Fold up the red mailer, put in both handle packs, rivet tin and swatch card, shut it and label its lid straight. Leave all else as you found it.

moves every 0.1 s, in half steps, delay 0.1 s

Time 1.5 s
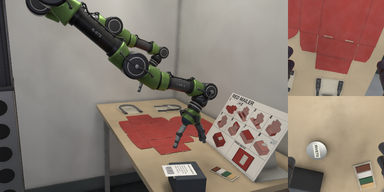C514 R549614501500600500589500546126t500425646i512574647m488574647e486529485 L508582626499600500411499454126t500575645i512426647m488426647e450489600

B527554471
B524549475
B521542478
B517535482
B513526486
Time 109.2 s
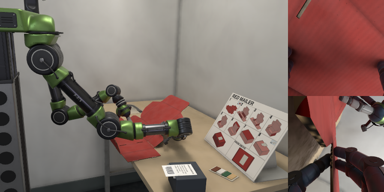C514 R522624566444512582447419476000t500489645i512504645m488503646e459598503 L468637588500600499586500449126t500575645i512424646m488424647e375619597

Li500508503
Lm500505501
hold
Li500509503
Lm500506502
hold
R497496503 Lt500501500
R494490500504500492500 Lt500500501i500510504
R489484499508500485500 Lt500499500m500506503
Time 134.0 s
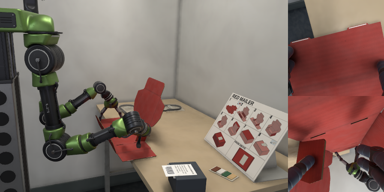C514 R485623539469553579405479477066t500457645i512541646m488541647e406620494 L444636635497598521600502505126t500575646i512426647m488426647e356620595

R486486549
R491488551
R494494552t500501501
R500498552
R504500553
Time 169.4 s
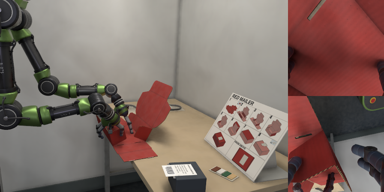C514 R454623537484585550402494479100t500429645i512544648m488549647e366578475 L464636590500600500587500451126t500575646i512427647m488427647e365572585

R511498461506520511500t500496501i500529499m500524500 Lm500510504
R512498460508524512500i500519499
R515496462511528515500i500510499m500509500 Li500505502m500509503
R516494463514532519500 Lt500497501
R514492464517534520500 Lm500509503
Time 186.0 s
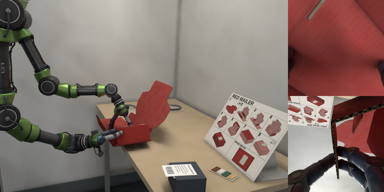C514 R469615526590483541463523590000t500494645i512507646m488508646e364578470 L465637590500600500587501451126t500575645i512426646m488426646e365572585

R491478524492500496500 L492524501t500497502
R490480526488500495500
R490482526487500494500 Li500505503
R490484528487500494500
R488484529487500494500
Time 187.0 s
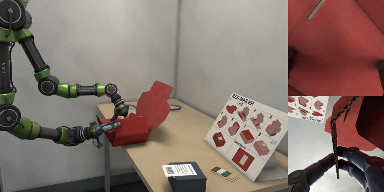C514 R466608533589483542464533588000t500494645i512507646m488508646e364578469 L465636590500600501587500451126t500575645i512426647m488426646e365572585

R512518477508500504500
R512518477509500503500 Lm500508503
R510520480508500504500 Li500505501
R508520480508500504500 Lt500496501
R506516487
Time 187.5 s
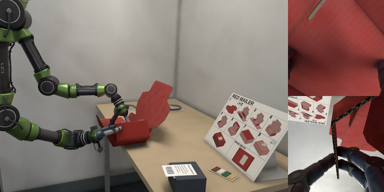C514 R468612528589483542463526589000t500494645i512507646m488508646e363577469 L465636590500600501587500451126t500575646i512426647m488426647e365572585

hold
Lt500496501
Li500505502
hold
hold
Rt500514493i500486494m500487494
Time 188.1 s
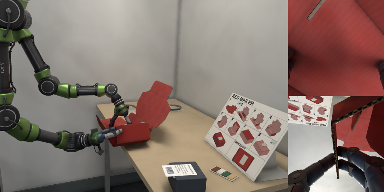C514 R469613527589483541463524590000t500494645i512508647m488508646e363578470 L465637590500600500587500451126t500575645i512426646m488426646e365572586

Rt500499500i500499500m500499500 Lm500508504
Rt500499500i500501500m500501500
Rt500498500i500503500m500503500
Rt500498499i500504499m500504499 Li500505503m500508503
Rt500492500i500508500m500509500
Rt500488500i500508500m500509501
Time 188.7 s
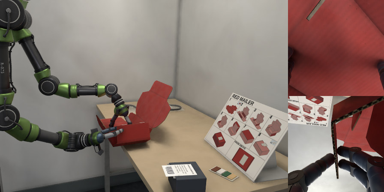C514 R469613527589483541463524590004t500490645i512511646m488511646e364578470 L465636590499600500587501451126t500575645i512426647m488426647e365572586

Rt500491500m500506501
Rt500496500 Lt500496502m500508502
hold
R499490504 Li500505501
R497474509 Lt500496502
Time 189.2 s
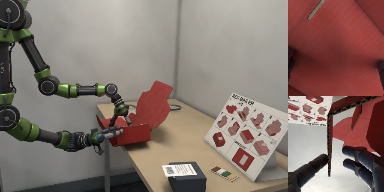C514 R469613527589483541463524590021t500480645i512518647m488518646e364578470 L465636590500600501587501451126t500575645i512426647m488426647e365572585

R497458511501502502500
R497448511501502508500
R502444508500504515500
R504442505500506519500
R506452504500504519500
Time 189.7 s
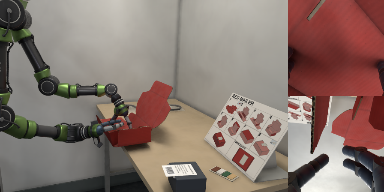C514 R469603528591489539464522591021t500480645i512518647m488518646e360577465 L465636590500600500587500451126t500575645i512426646m488426646e365572586

R503468503
hold
R501496502
Li500505502
hold
R503500501501502502500t500496500i500505500m500505500
R506498498501500508500t500487500i500513500m500513500
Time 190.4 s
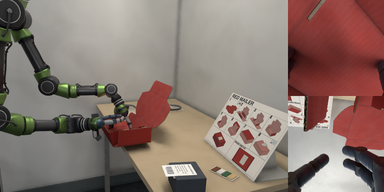C514 R469599529592494539463520591021t500480645i512518647m488518646e358576463 L465636590500600500587500451126t500575646i512426646m488426646e365572586

R509494495504500518500t500479500i500521500m500521500
R513492489503500528500t500482500i500518500m500519500
R517490486504500539500
R519490486505498542500
R521488487506498546500m500502500
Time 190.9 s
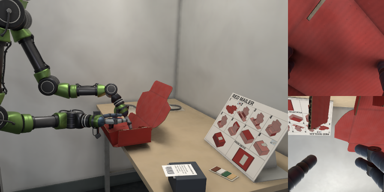C514 R471599527592506538462513591062t500460645i512539647m488539647e356576461 L465636590500600500587500451126t500575646i512426646m488426646e365572586

R521490487506498546500 Lt500495502
R521490487506498546500i500501500
R521494487506498546500 Li500505503
R522494489506496546500 Lm500507504
R522496489506494546500
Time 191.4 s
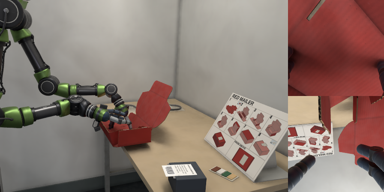C514 R476597523585533540459495591065t500458645i512540647m488541647e354576463 L465636590500600500587500451126t500575646i512426647m488426646e365572586

R520498489508492544500 L492526501i500506502
R519500488510488543500 Lm500508503
R521502487513486542500
R522506484517482541500 Lt500496501m500508502
R522510484517482541500
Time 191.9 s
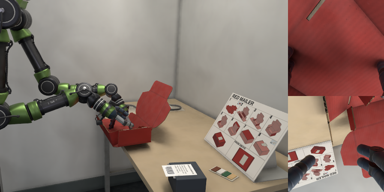C514 R480598520567556549458473587065t500458645i512541647m488541647e360577472 L465636590500600500587500451126t500575646i512426647m488426647e365572585

R524512482519482538500
R524512484517482539500 Li500506502
R522516484517482539500 Lt500496502
R521518487517482541500
R521520487519482540500
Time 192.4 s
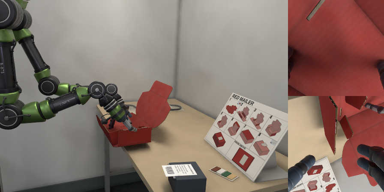C514 R484600517545563563458453577065t500458645i512541647m488541647e370578477 L465637590500600501587501451126t500575645i512426647m488426647e365572585

R521520487519482540500 Li500506502
R520522489519482538500
R517522494517480539500 Lt500496502
R514522498518480536500
R513522500522480535500
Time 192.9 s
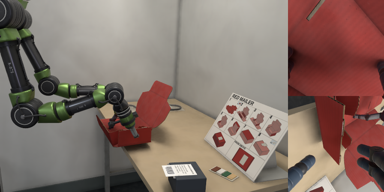C514 R487605515518562576464432564065t500458645i512541647m488541647e387577478 L465636590500600500587500451126t500575645i512426646m488426646e365572585

R513524500525478532500 Lm500509503
R511526503526478529500
R510528505528476529500 L492524501
R510530505528478527500
R511532507529476526500
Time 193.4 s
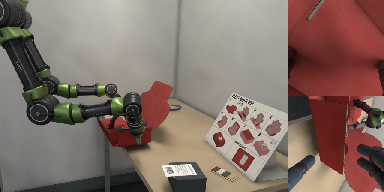C514 R489610516489547588474413543065t500458645i512541647m488541647e406571476 L465636590500600500587500451126t500575646i512426646m488426646e365572585

R509536510528478527500
R507540517528478527500
R502540527524480528500
R495534537518484524500
R489526545510490518500
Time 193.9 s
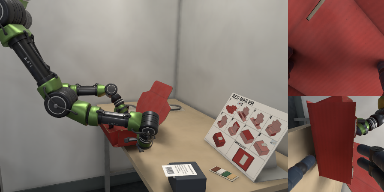C514 R490618519468524592487403521065t500458645i512541647m488541647e425561475 L465636590500600500587500451126t500575646i512426646m488426646e365572585

R488516535503494510500 Li500507503
R492508521 Lm500510503
hold
hold
hold
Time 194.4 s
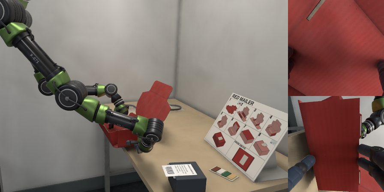C514 R489620524463519591492402518066t500458645i512541647m488541647e429558477 L465636590500600501587500451126t500575646i512426647m488426646e365572585

R499508503
R497514503
R494520508i500499500
R492520515
R490514522 Lm500509504
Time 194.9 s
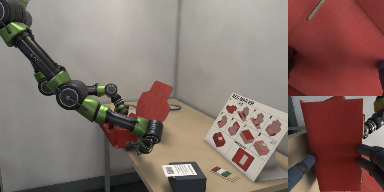C514 R488622524463519591492402518066t500458645i512542647m488542647e429558477 L465636590500600501587500451126t500575646i512426647m488426646e365572585

R486506530m500499500
R486496534
R485492538
R482488543496500499500t500499501i500498500m500498500 Lt500497501
R480486548493500498500 Lm500511504
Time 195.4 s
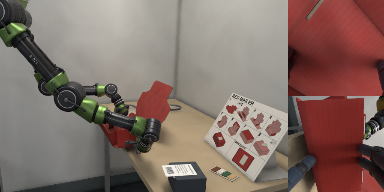C514 R487622528464522591491402520066t500459644i512543647m488543647e426560479 L465636590501600501587500451126t500574646i512425646m488425646e364572586

R478486549486500494500i500496500m500497500 Li500509503
R476486550481500493500t500497502 Lt500499500m500512504
R476490550476500491500i500495499m500496499 Lm500513504
R477494552476498491500m500495499 Li500510503
R475500552476498491500t500496502 Lt500500501m500513504
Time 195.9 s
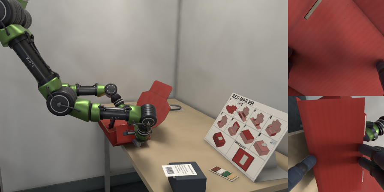C514 R485618533467541585484409538066t500460644i512543646m488543646e416566483 L465637591501600501587500451126t500574646i512425646m488424646e365572586

R475504554477498493500t500495503i500494500 Li500510503m500514504
R475508554477498493500m500494500
R475512554479498492500i500493500 L494526494t500499500i500510503
R475516554479498492500t500494503m500493500 Lt500499500m500513505
R476520556479498494500 Li500510504
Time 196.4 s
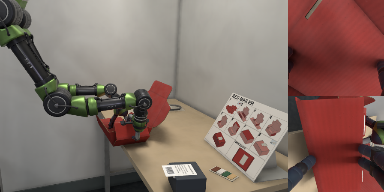C514 R483615538472563573476422558066t500459645i512542647m488542647e412568487 L464636591501600501587500451126t500575646i512426646m488425646e365572586

R477522554484498497500i500494499 Lm500514505
R478526549491498499500 L494526496t500499500
Rt500496502 Lt500499500
R484530535506498504500t500497502i500496500
R484532530m500497500 Lt500499500
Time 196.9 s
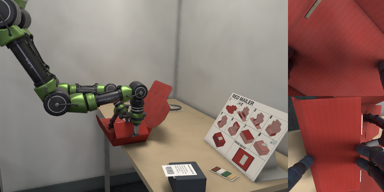C514 R482614541476574563472432568066t500456646i512539646m488539647e410568491 L464636591500600502587501451126t500575645i512426647m488426646e365572586

Rt500499502i500497500m500498500 Lt500499501
Ri500498500 Lm500514505
Rm500499500 Li500509503
R487530525t500500502i500499501
R489524525511498507500 Lm500514504
R493518519508498504500t500500502m500499500
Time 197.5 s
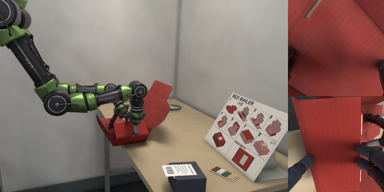C514 R482614542477574563472433569066t500456645i512539647m488539647e410568491 L464636591500600501587501451126t500576645i512427647m488426647e365572586

R498508513505498503500t500500502i500499500m500500499 Li500508503
R503506503507500502500t500501502i500500499
R506506494514500504500 Lt500498501
R508510485523500507500t500501501m500501501
R508514479529500512500t500498500i500499500m500499501
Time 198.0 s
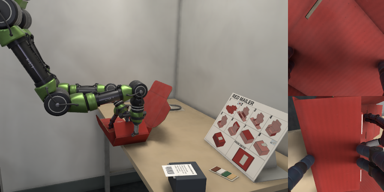C514 R483614541476572565473431567066t500457647i512540646m488540646e410569490 L464636591500600501587501451126t500576645i512427647m488426647e365572586

R509516474533500512500t500502498i500496500m500496500 Li500507503
R509518474533500512500t500505498 L495524497
R510518474533500512500t500507499i500494500m500494500
R510516474531500513500 Lt500498501
R510516474531500513500t500504500i500495500m500498500
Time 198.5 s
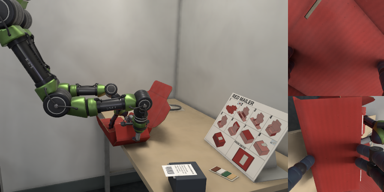C514 R485616535470554579479416549063t500458645i512540647m488536646e413568485 L464636591500600501587500451126t500575646i512426647m488426647e365572586

R510518472531500513500t500502500i500495500
R510518472526500510500t500501500i500496500m500501500
R512520471520498508500t500499500i500497500m500502500 Li500508502
R512520471513498506500m500503500
R512522473508498506500i500498499
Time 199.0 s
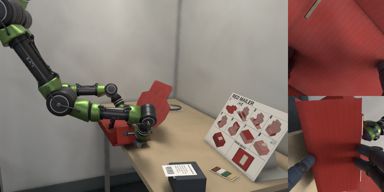C514 R487619530467537587485407534063t500458646i512540647m488536646e418565481 L464636591500600501587500451126t500575646i512426647m488426647e365572586

R508526480508498504500t500501500i500501499m500505500 Lt500498500
R505532490505498503500t500501500i500502499 Li500507503
R500530500505500503500i500501500m500504500
R498526507m500503500 Lm500513505
R496518508i500498500
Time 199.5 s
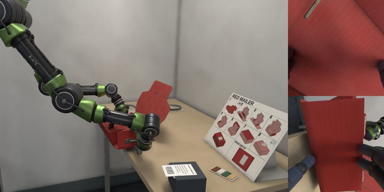C514 R488625527465531588488405529068t500458646i512544647m488541646e424561479 L465637591500600501587501451126t500575645i512426646m488426646e365572586

R498510507500500500500i500496500m500502501
Rm500501501 Lt500499501i500508503
Ri500495500 Lm500514504
Rm500498500
hold
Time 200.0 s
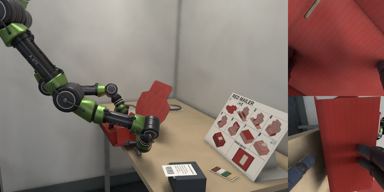C514 R487626528465531588488405528066t500458646i512540647m488542647e425561480 L465636591500600501587501451126t500575645i512426647m488426647e365572586

hold
R497500505
R496500508
R495500512
R494502513
R494502514 Lt500499501
R492502515
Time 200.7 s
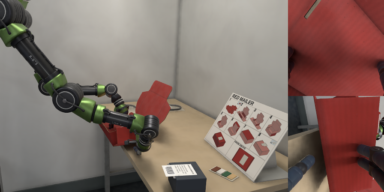C514 R487626529465531588488405528066t500458646i512540647m488541647e424561480 L465636591500600501587501451126t500575645i512426647m488426647e365572586

R493500517
R495500516
R496500514i500500501
R497500511i500500501
R498500507i500499500 Li500507502
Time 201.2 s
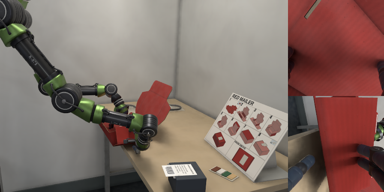C514 R486626532464531588488405528066t500458646i512541647m488541647e423562481 L465636591500600501587500451126t500575646i512426647m488426647e365572586

Ri500499500
hold
Lm500513504
Ri500499500
Ri500499499
R499498503
R495494504 Li500507503
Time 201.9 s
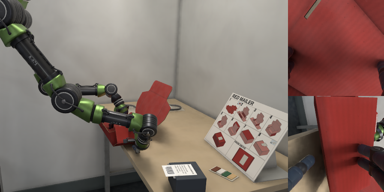C514 R485626533465531588488405528066t500458646i512541646m488541647e422562481 L465636591500600500587500451126t500575646i512426646m488426647e365572586

R494492506503498501500
R492490507
R492490509
R492490509503500501500 Lt500498500
R494490508
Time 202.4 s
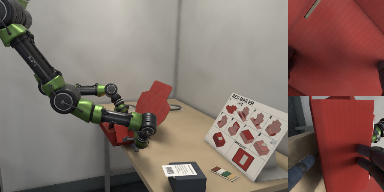C514 R484624534464530588488404527066t500458646i512540646m488541647e421563482 L465636591500600500587500451126t500575646i512426647m488426646e365572586

R495490510498500501500i500501501
R495490512496498499500
R495490512493498498500
R494490513492500496500 Lt500499501m500513505
R494490513490500495500
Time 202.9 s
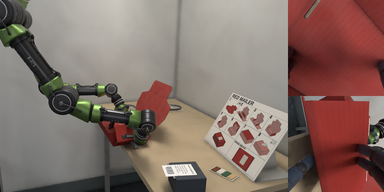C514 R483622536464532587488405530067t500458646i512541647m488541647e418565483 L465637591500600501587501451126t500575645i512426647m488426646e365572586

R494490513490500495500
R496490514488500495500
R494490514488500495500
R494492514486500494500
R494494514486500494500
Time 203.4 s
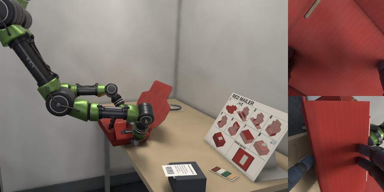C514 R482620538465540585485408537067t500457646i512542647m488541647e415566484 L465636591500600500587501451126t500575645i512426647m488426647e365572586

R493494517486500494500 Lm500513504
R493494517485500492500
R493496517483500493500
R493496517483500493500t500502500
R493496517483500493500
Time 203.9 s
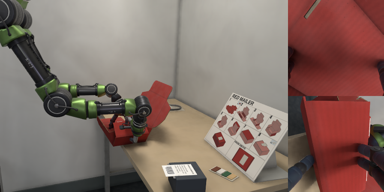C514 R481619541468552579480415548067t500457646i512542647m488541647e412568486 L465636591500600501587500451126t500575645i512426647m488426647e365572586

R493496517483500493500i500499499
R493496517483500493500
R493498517483500493500
R493498517483500493500
R495498516484500495500 Lm500513503
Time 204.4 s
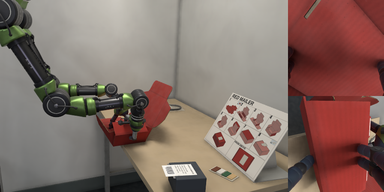C514 R480618544470562573476421557067t500457646i512541646m488542647e410569488 L465636591500600501587501451126t500575645i512426647m488426647e365572586

R494498514486500496500t500502500
Li500507502
Lm500513504
Rt500503500m500499500
hold
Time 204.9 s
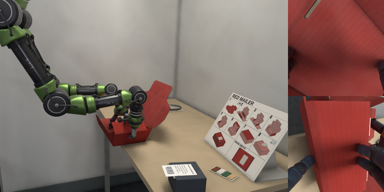C514 R479618545472568568474427563067t500458646i512541646m488542647e409569490 L465636591500600500587500451126t500575645i512426646m488426646e365572586

Lt500498501
Rm500498499
R499502503497500499500 Li500507503m500512505
R498504507493500498500
R497508509490500495500
R495510512486500494500i500500501
R494510514485500492500
R494512514483500493500i500498501
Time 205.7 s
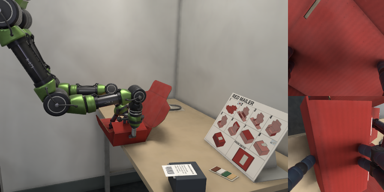C514 R479619546474571565473430566066t500459645i512543646m488542646e408569491 L465636591500600500587500451126t500575646i512426647m488426647e365572586

R494512513481500493500t500499500m500497501
R495514512481500493500i500495500m500496501
R495514510479500492500t500498500i500494500m500495501
R495516510479500492500i500493499m500493500
R495516510478500490500i500491499m500492500
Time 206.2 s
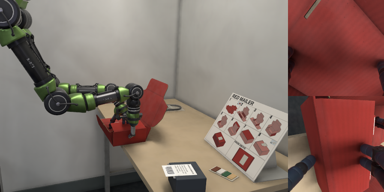C514 R478620549477580556469439573070t500459646i512546647m488545647e407569494 L465636591500600500587501451126t500575646i512426647m488427647e365572586

R495518510478500490500m500490500 Lm500511503
R497518509476500491500i500489500m500489500
R496520508476500491500i500488500m500487500 Li500506502
R496520508476500491500i500487500
R502502499503500501500i500486500m500485499
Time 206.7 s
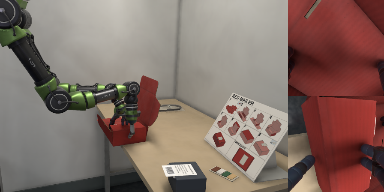C514 R477622551482588544465453581071t500458646i512546646m488546647e406568498 L464636591500600501587501451126t500575645i512427647m488427647e365572586

Ri500485500m500485499 Lm500510504
Rm500486499
Ri500487499
Lm500510503
hold
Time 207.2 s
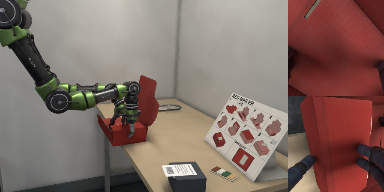C514 R477621552481586547466449579065t500458646i512541647m488540646e407568497 L465636591500600500587501451126t500575645i512426647m488427647e365572586

Li500505502
Ri500490499 Lm500509503
hold
Rm500491500
R501510497
Rm500492500
Ri500491500
hold
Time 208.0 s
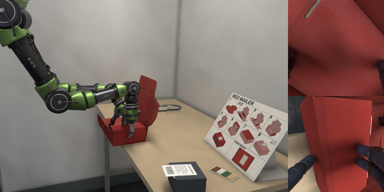C514 R477621552481586547466450579065t500458646i512540646m488540647e407568497 L465636591500600500587500451126t500575645i512426647m488427647e365572586

R501510496 Lm500509504
Ri500491500m500492500
Rm500493499 Lm500508504
Ri500491499 L500500500500500500500t500498501
R501510497i500491499 L496496501497500499500m500508503
L492492501
